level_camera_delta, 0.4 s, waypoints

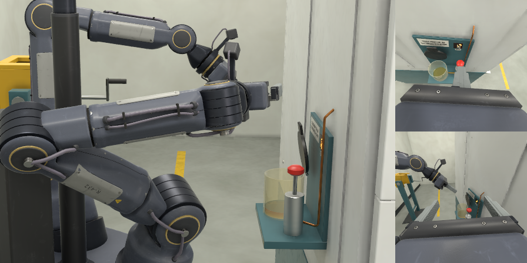R 101 242 1268, 28 7 96, 96 -12 -27, 110. L 135 317 1522, 76 64 -8, -7 -4 -100, 0. Camera 1542, 0 25 97, 100 -1 0

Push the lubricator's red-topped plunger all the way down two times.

R501500500 L596595486504487538500
